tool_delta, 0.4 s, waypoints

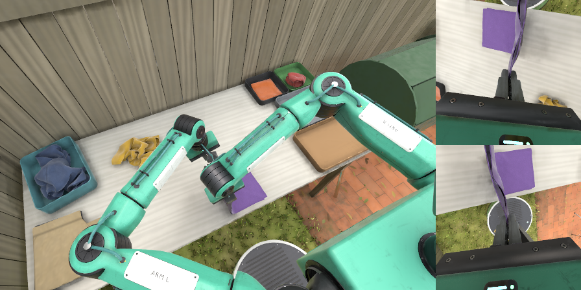R 53 753 281, 20 96 18, 86 -26 43, 3. L -16 752 414, 27 96 5, -86 26 -43, 3. Base. Camera 1067, 2 85 53, 100 -2 0

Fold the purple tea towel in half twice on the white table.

R500499501501500500499 L500501501499500500499 B500500500
